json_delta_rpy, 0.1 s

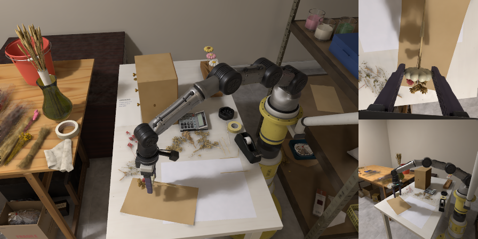R 558 271 76, 0 0 -100, 23 97 0, 51. Camera 522 812 896, -8 -71 -70, -99 11 0

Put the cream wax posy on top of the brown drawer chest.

{"arm": {"position": {"x": -0.4, "y": -0.2, "z": 3.6}, "grip": 0.57}}
